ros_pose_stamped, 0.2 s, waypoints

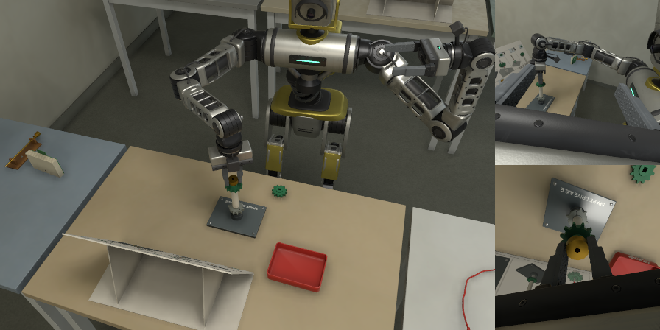R 534 -143 182, 0 0 -100, -46 89 0, 27. L 300 237 471, 17 -98 -7, -98 -16 -7, 110. Base. Camera 1282 129 1070, -66 -20 -72, -24 97 -5
right_pose: {position: {x: 0.5344, y: -0.1427, z: 0.1823}, orientation: {x: -0.235, y: 0.972, z: 0.000, w: 0.001}}
right_gripper: {position: 0.0273}
left_pose: {position: {x: 0.3001, y: 0.2370, z: 0.4707}, orientation: {x: 0.541, y: -0.492, z: 0.537, w: 0.420}}
left_gripper: {position: 0.1100}
base: {forward: 0.0000, left: 0.0000, turn_left: 0.000}

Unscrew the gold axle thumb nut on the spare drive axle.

right_pose: {position: {x: 0.5344, y: -0.1428, z: 0.1822}, orientation: {x: -0.235, y: 0.972, z: 0.000, w: 0.001}}
right_gripper: {position: 0.0413}
left_pose: {position: {x: 0.3001, y: 0.2371, z: 0.4706}, orientation: {x: 0.541, y: -0.492, z: 0.538, w: 0.420}}
base: {forward: 0.0001, left: 0.0000, turn_left: 0.000}
